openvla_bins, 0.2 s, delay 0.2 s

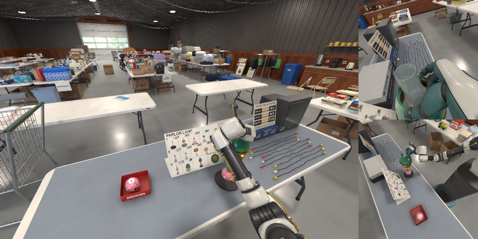R 320 67 718, 3 24 97, 100 2 -3, 52, tips 14 1 125, 14 92 126, 6 45 63, -10 43 56, -22 41 51. Base. Camera 1530, 0 -88 -47

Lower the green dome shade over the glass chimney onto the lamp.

128 128 129 129 128 129 99 128 128 128 128 128 128 128 128 128 128 128 128 128 128 128 128 128 128
